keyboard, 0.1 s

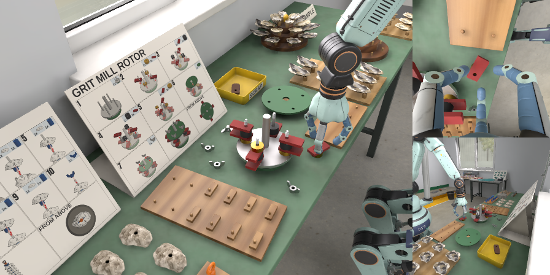R 268 652 736, 0 100 0, 52 0 -86, 52, tips 0 -34 146, 29 17 146, -29 17 146. Base. Camera 1441, -4 65 76, 100 6 0

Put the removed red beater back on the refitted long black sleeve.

> a1 f7 w1 q1
